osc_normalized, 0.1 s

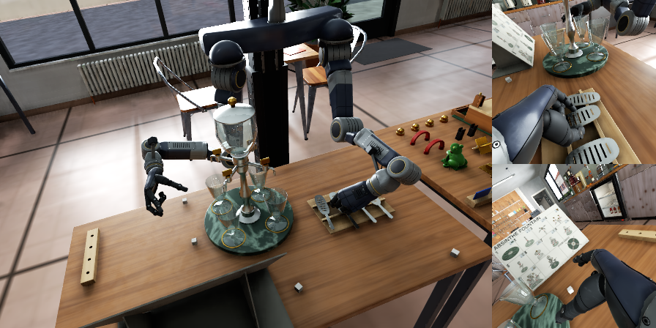R 342 -507 120, 71 59 -37, 64 -77 0, 96, tips 15 -11 124, 24 104 125, 6 104 125, -10 40 66, -22 39 59. L 488 21 31, -46 -1 -89, -2 100 0, 18, tips 16 -24 124, 15 -71 126, 6 -45 65, -10 -42 58, -22 -41 52. Base. Camera 1089 -420 765, -78 18 -61, 30 95 -10

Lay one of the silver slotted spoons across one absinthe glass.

[0.000, 0.000, 0.000, 0.000, 0.000, 0.000, -1.00, 0.000, 0.000, 0.000, 0.000, 0.000, 0.000, 0.000, 0.000, 0.000, 0.000, 0.000, 0.000, 0.000, 0.000, 0.000, 0.003, -0.003, 0.023, 0.001, 0.001, 0.007, 0.92, 0.000, 0.000, 0.000, 0.000, 0.000, 0.000, 0.000, 0.000, 0.000, 0.000, 0.000, 0.000, 0.000, 0.000, 0.000, 0.000, 0.000, 0.000]
